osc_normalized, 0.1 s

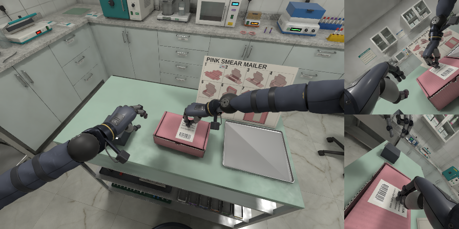R 557 -76 954, 7 13 -99, 41 90 15, 0, tips 15 55 119, 22 44 122, 5 42 120, -10 43 56, -22 42 51. L 492 121 1060, 51 -28 -81, -71 39 -58, 28, tips 15 -25 125, 24 -68 126, 6 -69 125, -10 -40 66, -22 -39 59. Base. Head 0 49. Camera 126 1 1516, 66 0 -75, 0 -100 0

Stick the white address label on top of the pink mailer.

[0.000, 0.000, 0.033, 0.000, 0.000, 0.000, 1.00, 0.000, 0.000, 0.000, 0.000, 0.000, 0.000, 0.000, 0.000, 0.000, 0.000, 0.000, 0.000, 0.000, 0.000, 0.000, 0.002, 0.002, 0.000, 0.000, 0.000, 0.000, 0.41, 0.000, 0.000, 0.000, 0.000, 0.000, 0.000, 0.000, 0.000, 0.000, 0.000, 0.000, 0.000, 0.000, 0.000, 0.000, 0.000, 0.000, 0.000, 0.000, 0.000]
